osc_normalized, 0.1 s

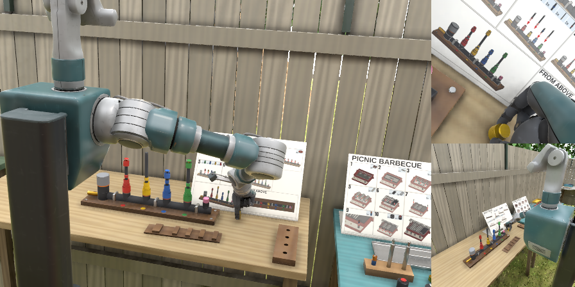R 549 -363 26, 1 0 -100, 100 0 1, 7, tips 15 30 124, 16 60 125, 6 44 68, -10 40 59, -21 39 54. Base. Camera -869 -568 745, 93 20 -30, 22 -97 5

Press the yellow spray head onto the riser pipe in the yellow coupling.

[-0.003, 0.000, 0.058, 0.000, 0.000, 0.000, 1.00, 0.000, 0.000, 0.000, 0.000, 0.000, 0.000, 0.000, 0.001, -0.010, 0.000, 0.006, -0.003, -0.001, 0.005, -0.006, 0.000, 0.000, 0.000]
